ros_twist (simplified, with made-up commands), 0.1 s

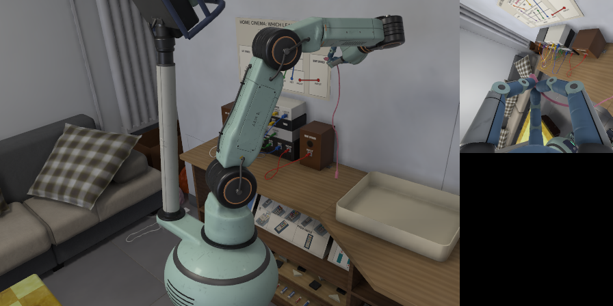R 502 9 586, 26 86 -45, -15 -42 -89, 3, tips 0 -11 145, 8 4 137, -9 3 137. Base. Camera -664 -674 923, 62 64 -45, 69 -72 -7

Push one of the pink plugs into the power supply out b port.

twist: {linear: {x: 0.010, y: 0.164, z: 0.002}, angular: {x: 0.06, y: -0.07, z: 0.32}}
gripper: {position: 0.000}
thumb: {thumb_x: 0.000, thumb_y: 0.000, thumb_z: 0.000}
index: {index_x: 0.000, index_y: 0.000, index_z: 0.000}
middle: {middle_x: 0.000, middle_y: 0.000, middle_z: 0.000}
cmd_vel: {linear: {x: 0.000, y: 0.000}, angular: {z: 0.00}}
